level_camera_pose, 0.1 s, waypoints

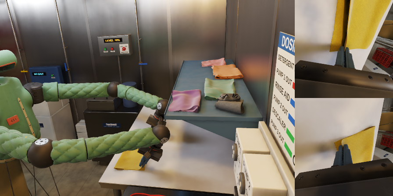R -80 721 1015, -48 86 16, -86 -50 9, 2. L -40 720 1303, -47 88 1, -86 -47 19, 2. Base. Camera 1646, -3 34 94, 100 8 0
R480680504452586516414450509002 L490680576453588501414453519002 B500500500

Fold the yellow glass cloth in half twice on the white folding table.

R480680504451586516414450509016 L490680576452588501414453519017
